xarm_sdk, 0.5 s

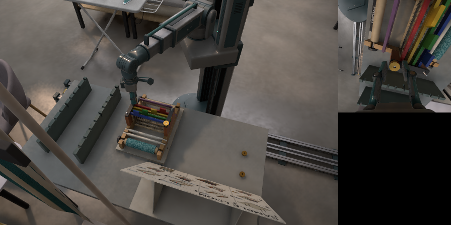R 497 395 178, 0 0 -100, 18 98 0, 36. Base. Camera 491 1189 1109, -13 -58 -81, -97 22 -1
arm.set_servo_cartesian([496.7, 395.4, 177.8, -180.0, 0.0, 169.5])
arm.set_gripper_position(321)
base.move(0.0, 0.0, 0.0)

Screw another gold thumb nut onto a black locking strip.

arm.set_servo_cartesian([493.3, 397.6, 196.3, -180.0, 0.0, 169.7])
arm.set_gripper_position(322)
base.move(-0.1, 0.1, 0.0)
